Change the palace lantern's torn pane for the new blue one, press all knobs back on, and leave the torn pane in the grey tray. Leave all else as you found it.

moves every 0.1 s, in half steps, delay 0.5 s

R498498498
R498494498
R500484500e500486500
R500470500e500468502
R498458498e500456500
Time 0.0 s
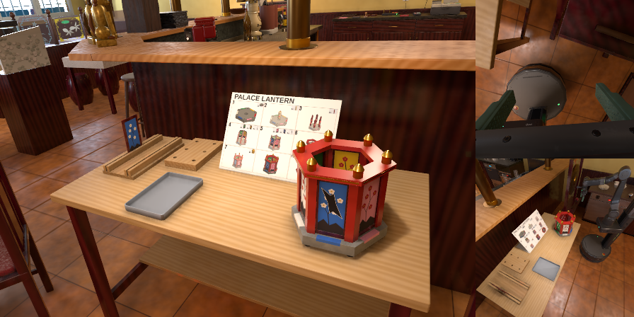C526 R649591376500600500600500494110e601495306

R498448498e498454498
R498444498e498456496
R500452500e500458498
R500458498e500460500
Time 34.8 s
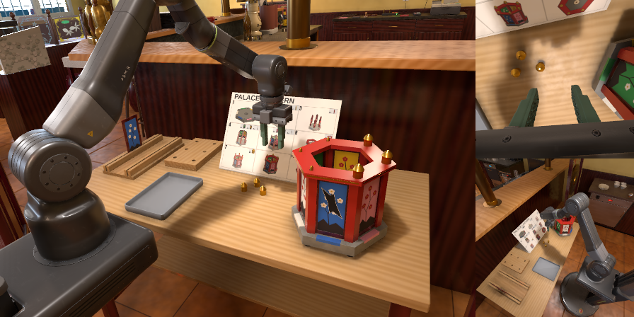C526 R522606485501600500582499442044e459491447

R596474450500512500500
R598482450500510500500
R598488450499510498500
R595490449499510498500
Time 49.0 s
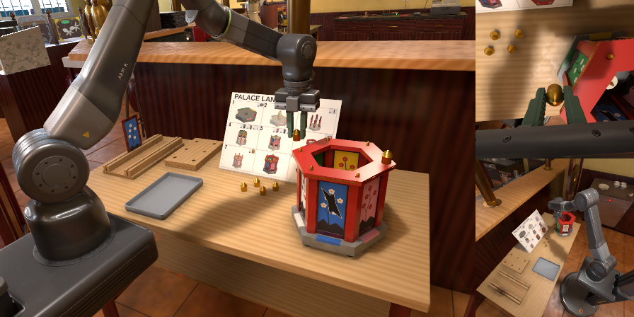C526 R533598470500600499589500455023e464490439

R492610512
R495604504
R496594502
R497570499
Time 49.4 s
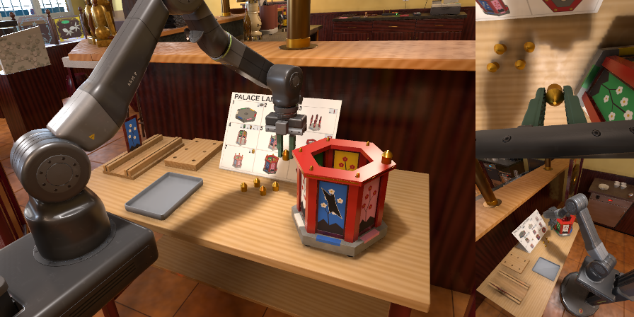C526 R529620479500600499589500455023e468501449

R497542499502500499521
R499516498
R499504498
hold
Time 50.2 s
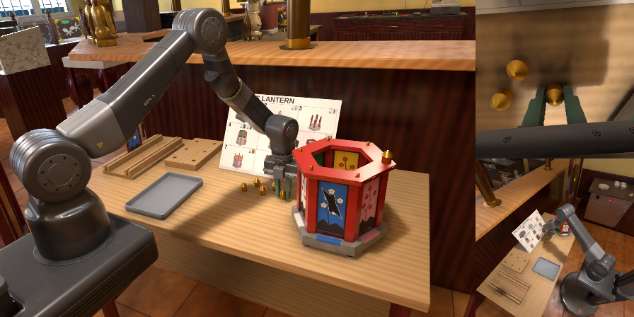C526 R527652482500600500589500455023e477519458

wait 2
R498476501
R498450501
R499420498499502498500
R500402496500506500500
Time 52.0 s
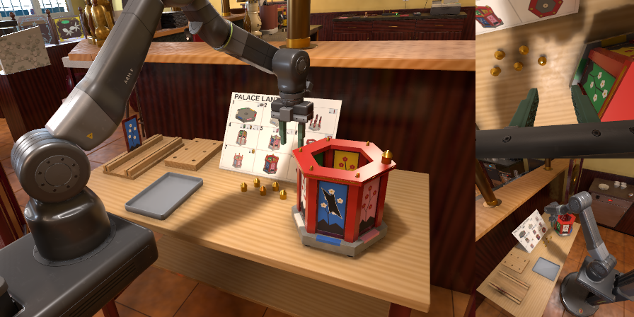C526 R536599474501600500581500442044e465491439

R573476428498512501500
R575486427500512500500
R574496425499510498500
R574504425499510498500
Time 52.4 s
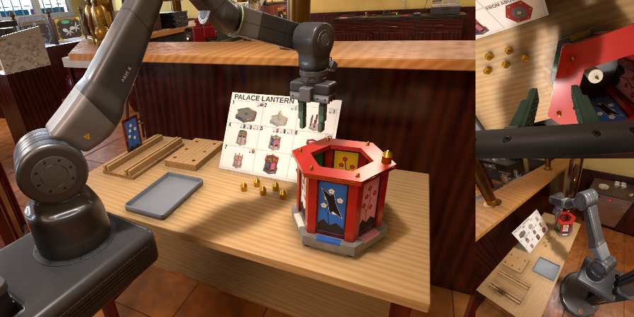C526 R549585461500600500576500435044e469490432

R573510428499508498500
R568514432500508500500
R552512446500506500500
R536510462501504497500
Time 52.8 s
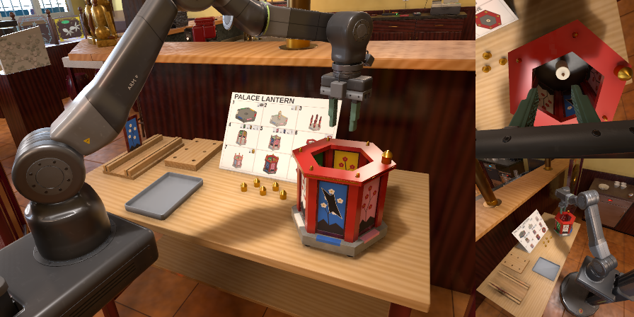C526 R564582448500600500570500429044e476494427

R516504482
R504498494
hold
hold
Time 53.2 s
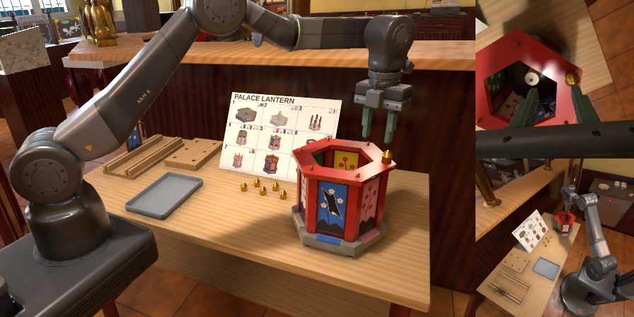C526 R580585431499600500566500425044e490507420

R497522499
R496542500
R496550502
R498540501
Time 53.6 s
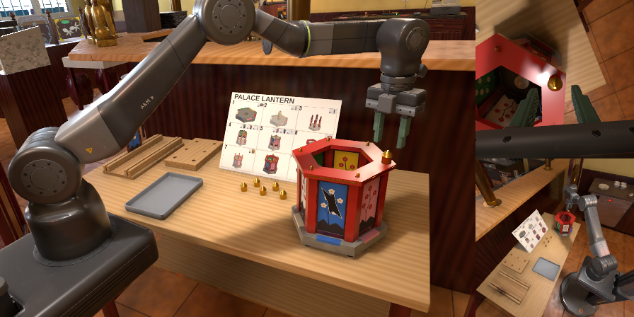C526 R583586429501600500565500424044e492509419

R497522499500500500500
R497506497
hold
R497498499500500500460
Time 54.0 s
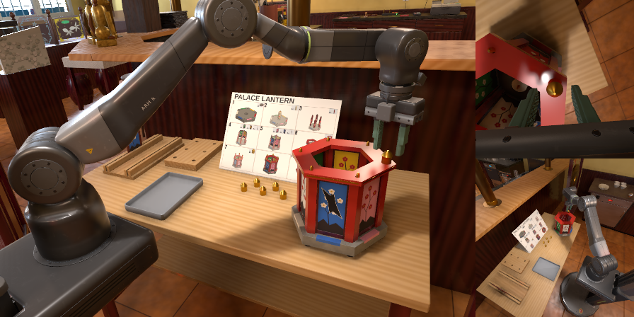C526 R583592429500600500565500424044e493510419

R498498501500500500460
R496498502500500500460
R496498500500500500468
hold
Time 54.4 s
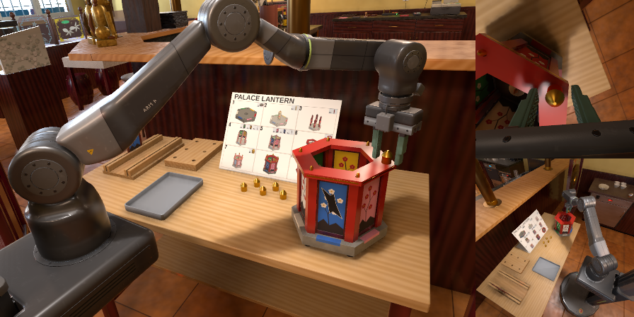C526 R583596429500600500565500424044e494512420

hold
R497496499500496500500
R497496499500490500500
R497494499500480500500
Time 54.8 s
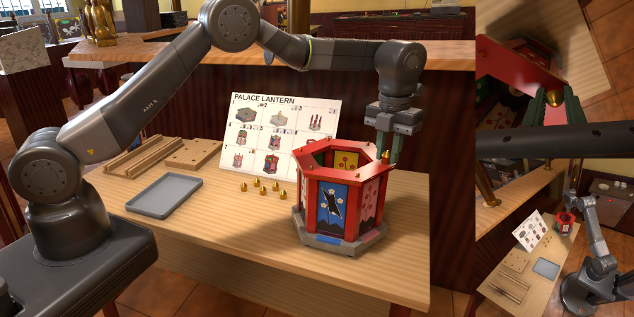C526 R583596429500600500565500424023e494513420

R497490499500470500500
R497488499500464500500
R497484499499462498500
R496488500500468500500
R496494500500476500500
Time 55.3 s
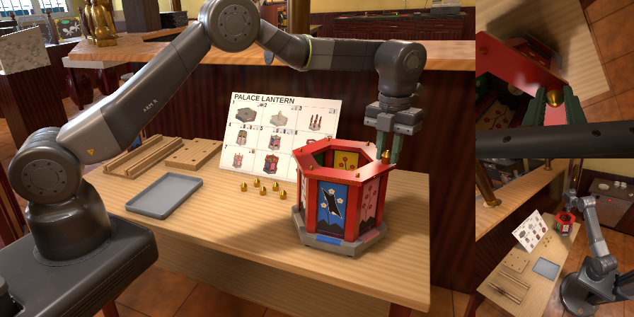C526 R583596429500600500569500427023e494513420

R497496499500486500500
hold
hold
hold
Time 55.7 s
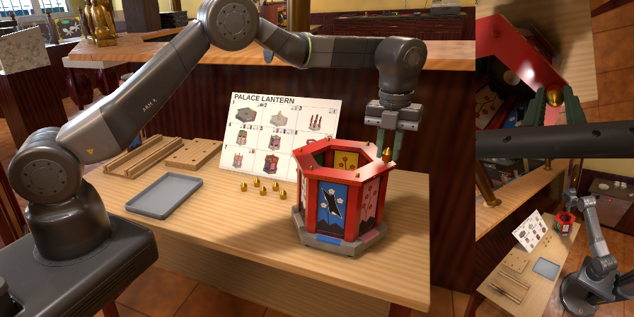C526 R583594429500600500585500447023e494512420

R496474502
R493452508
R473450532
R453462556
R438474578
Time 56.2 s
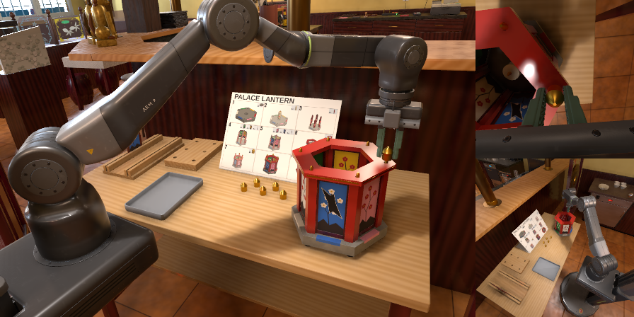C526 R583594429500600500589500455023e493512420

R431484586
R428494589
R428500589
R430512588
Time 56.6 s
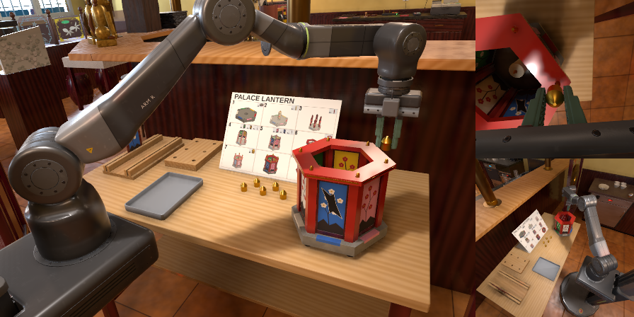C526 R581587432500600500589500455023e491508421

R431524586
R434540582
R438554576
R445570568
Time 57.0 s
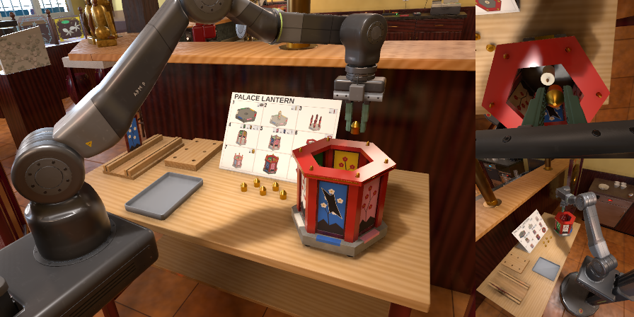C526 R566584452500600500589499455023e478498430

R452580559
R460590548
R468598541
R476604530
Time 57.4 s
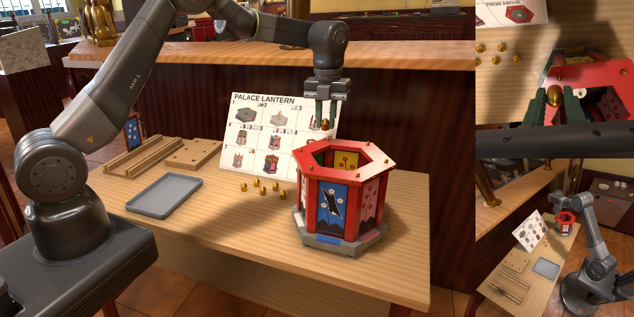C526 R553589469500600499589500455023e473496437

R483608521
R488610512
R493608508
R495602504
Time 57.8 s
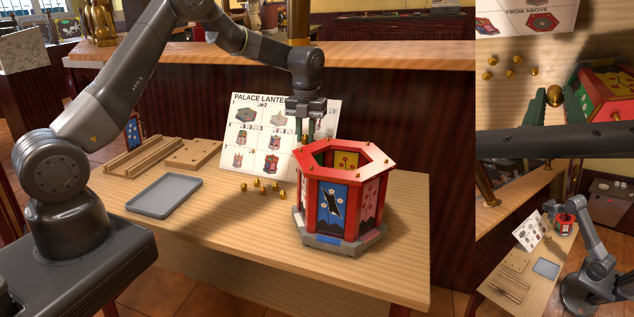C526 R542609483500600499589500455023e472503448

R496592500
R496568500
R497540499502500499521
R497516499
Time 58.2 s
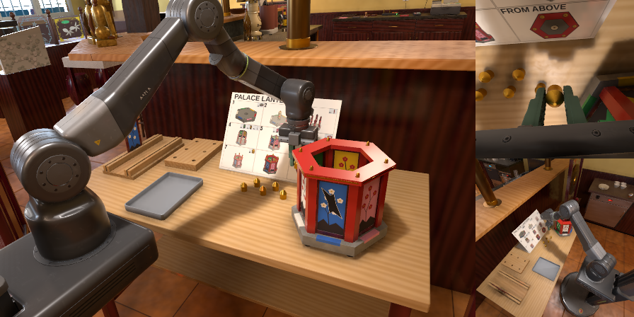C526 R539633487500600499589500455023e477516455

hold
hold
hold
hold
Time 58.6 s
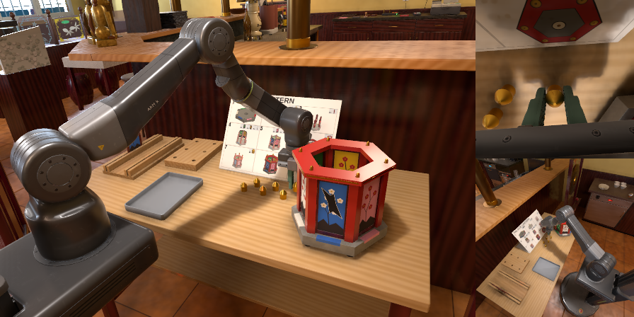C526 R539651488500600500589500455023e481526458

hold
hold
R497478499
R498454501499500498522
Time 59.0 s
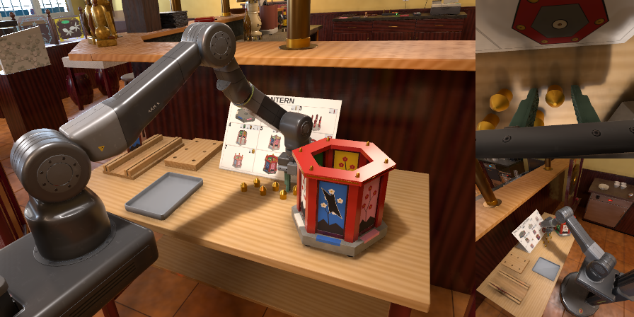C526 R539652487500600500589500455044e481527459

R498424501
R497408499
R497398499
R497396499
R497394499
R497396499
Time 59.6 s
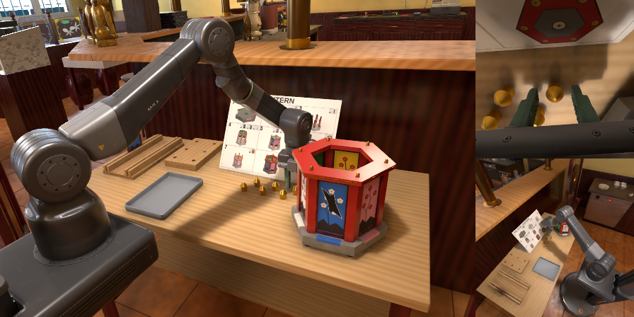C526 R539646488501600500589499455044e478521457

R498396496501510502500
R500398489501522502500
R505404476498528501500
R509414461498532501500
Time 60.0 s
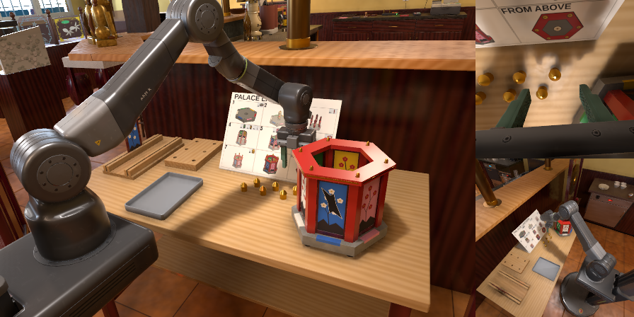C526 R539627488501600500589499455066e474510453

R514430443500534500500
R519450426500536500500
R523476413500534500500
R524494411500530500500
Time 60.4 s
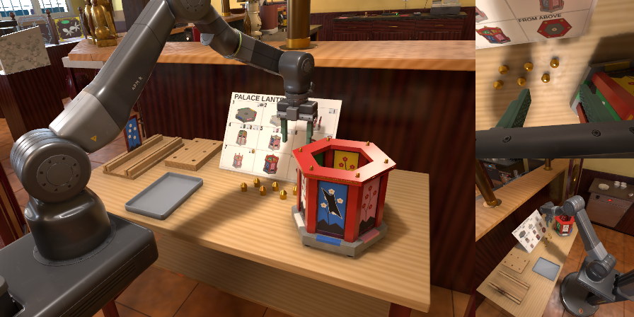C526 R539605487500600501585500448066e468499447

R518504428500522500500
R511506451500512500500
R505504476499506498500
R499500492
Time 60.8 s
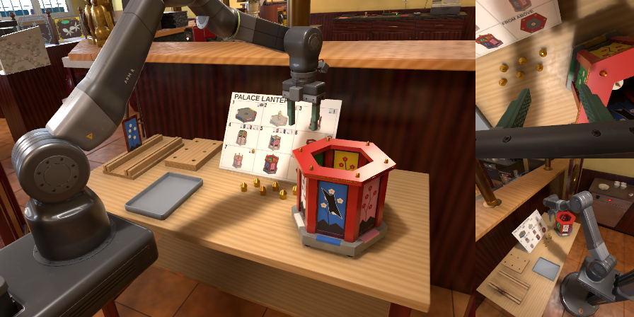C526 R543589473500600500567500426066e467491436

hold
hold
R497518499
R497538499
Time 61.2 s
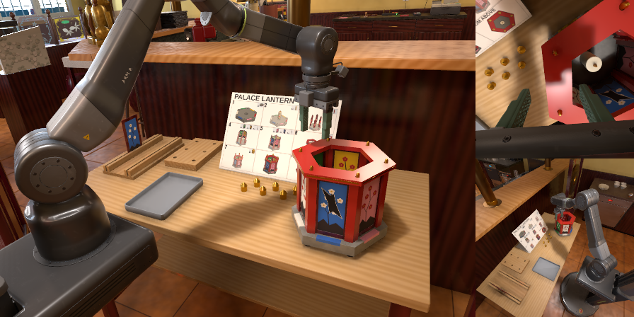C526 R547590459500600500556500417066e469489431

R497544499
R497536499500500500500
R497522499
hold
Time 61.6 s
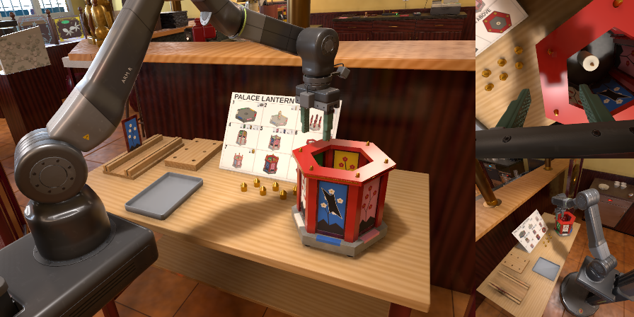C526 R547590459501600500556500417066e469490431

R497498499500500500500
R496498500500500500460
R497498499500500500460
R497498499500500500460
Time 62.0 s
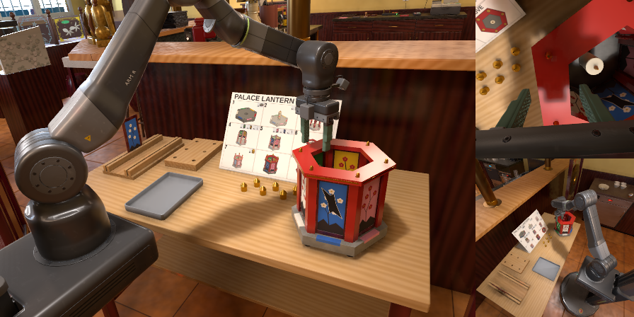C526 R547599459500600500556500417066e472493433

R497498499500500500460
R497498499500500500490
R497498499500500500490
R497496499500500500490
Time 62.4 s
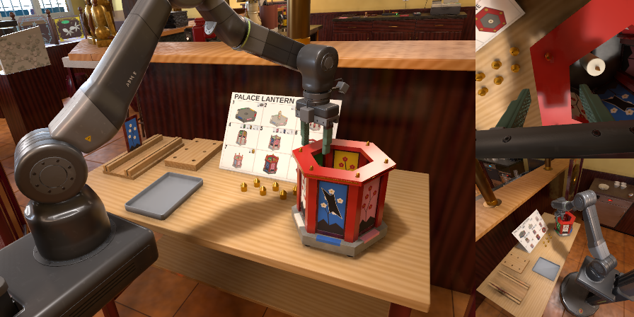C526 R547600459500600500556500417063e472493433

R496490500
R496482502
R498474501
R497472499
R497468499
R497466499
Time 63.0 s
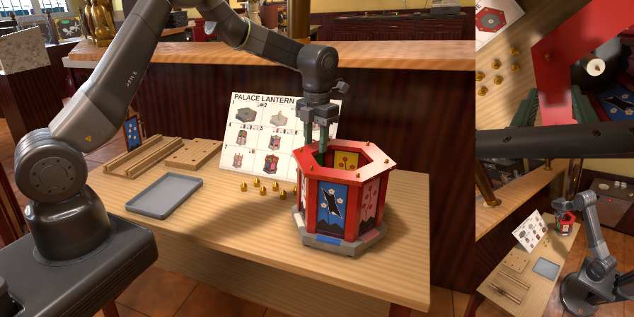C526 R547600459500600500556500417043e472493433

R497476499
R497490499
R497498499497500499500
hold
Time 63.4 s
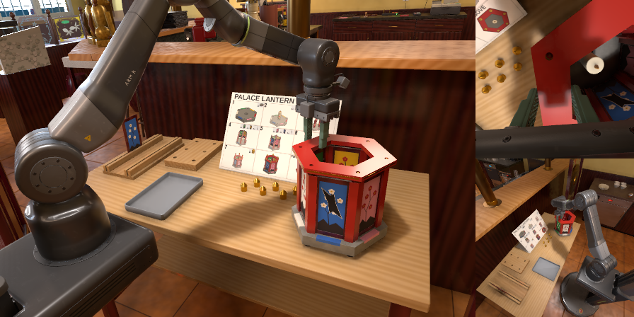C526 R547596459500600500556501417043e470491432

R497492499
R494476501499508498500
R484460503499516498500
R458454510499524498500
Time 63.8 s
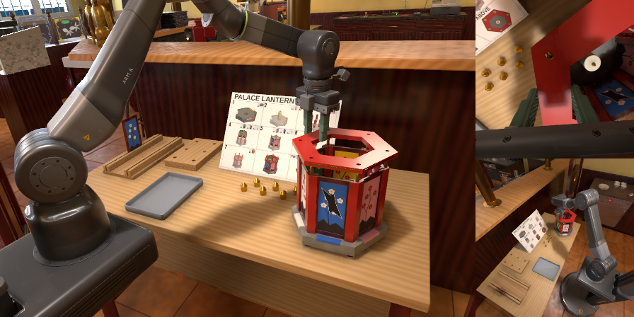C526 R547592459500600500556500417043e469490432

R433458517499530498500
R419464521499534498500
R419474519497536499500
R425488518498536501500
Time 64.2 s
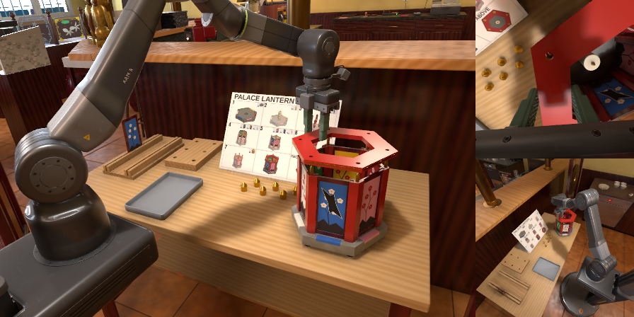C526 R546589459500600500552500415043e467488431

R429500518500536500500
R437510515500536500500
R444518512497536499500
R453532512497536499500
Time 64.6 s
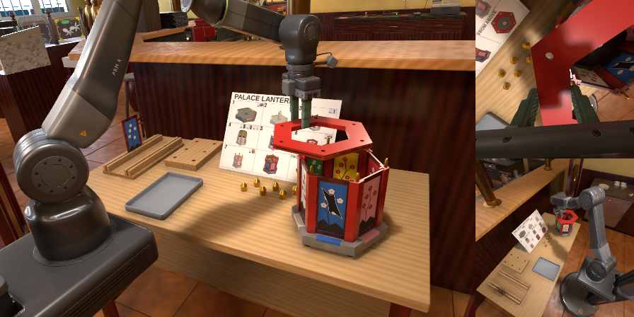C526 R534582462501600500534500406043e458481430

R461544511500536500500
R468556506500536500500
R473566503498536501500
R480578505498536501500
